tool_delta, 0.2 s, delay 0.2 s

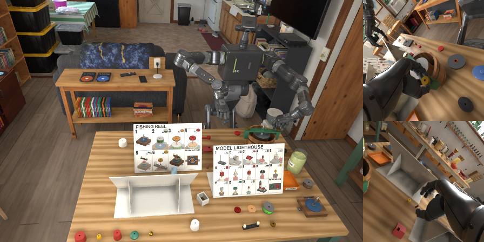R 312 879 1246, 3 99 -14, 24 -14 -96, 41, tips 15 19 124, 24 75 125, 6 75 125, -10 40 66, -21 40 59. L 703 953 1292, -1 100 0, 95 1 -31, 23, tips 15 -27 124, 24 -66 125, 6 -65 126, -10 -43 56, -22 -42 51. Base. Camera 1161, 3 58 81, 100 -6 0

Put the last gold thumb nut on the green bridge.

R501500500500500500501t500500500i500500500m500500500r500500500l500500500 L501500500500499408509t500504500i500495500m500493499r500501503l501503504 B500500500
